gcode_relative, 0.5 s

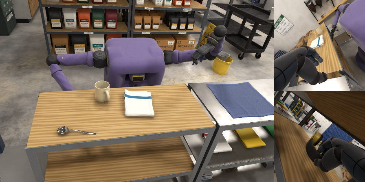R 440 -343 751, 37 22 -90, 76 49 43, 4, tips 17 31 104, 26 50 107, 7 50 107. L 448 310 1181, 0 0 -100, -35 94 0, 32, tips 17 -16 106, 26 -64 107, 7 -64 107. Camera 1459 -345 1743, -78 22 -59, 22 97 8

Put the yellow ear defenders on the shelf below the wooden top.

T1 G91 G1 X27.9 Y28.6 Z-44.4 A0.7 B0.7 C-7.7 S0.0
T2 G91 G1 X0.1 Y0.1 Z0.0 A0.0 B0.0 C0.0 S32.2
